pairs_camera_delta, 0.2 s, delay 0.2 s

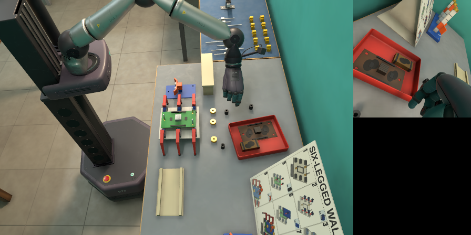R 236 -72 1104, 10 58 81, -4 82 -58, 17, tips 15 24 124, 15 69 126, 7 43 74, -10 40 66, -22 39 60. Base. Camera 972, -12 -57 -81

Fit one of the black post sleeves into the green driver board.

position x=+71 y=+7 z=+37 rotation rx=+0.0 ry=+0.2 rz=-0.3 grip=-1 thumb thumb_x=+0 thumb_y=+0 thumb_z=+0 index index_x=+0 index_y=+0 index_z=+0 middle middle_x=+0 middle_y=-1 middle_z=+0 ring ring_x=+0 ring_y=+0 ring_z=+0 little little_x=+0 little_y=+0 little_z=+0 | base forward=+0 left=+0 turn_left=+0.0
